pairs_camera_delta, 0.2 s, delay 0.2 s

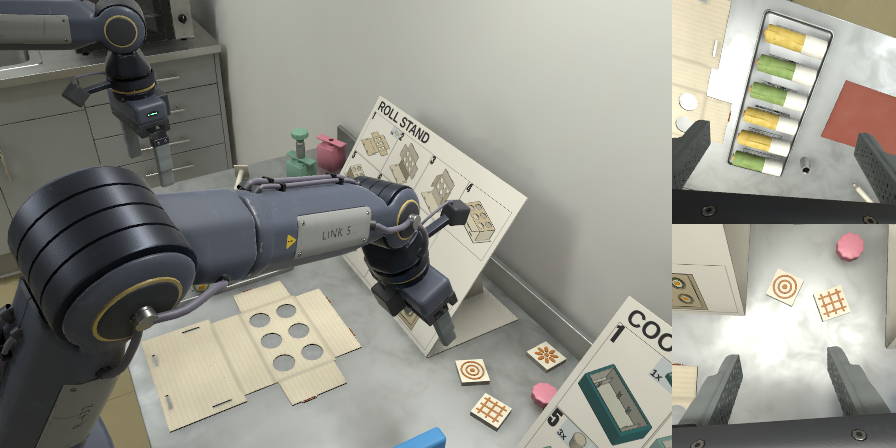R 121 126 781, 34 62 70, 56 46 -68, 64. L -301 -98 952, 0 82 58, -63 -45 63, 110. Base. Camera 1610, -1 -82 -58

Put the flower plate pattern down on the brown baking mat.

R: position x=+85 y=+6 z=+29 rotation rx=+7.0 ry=+7.5 rz=-6.3 | L: position x=+0 y=+0 z=+0 rotation rx=+0.0 ry=+0.0 rz=+0.1 | base forward=+0 left=+0 turn_left=+0.0
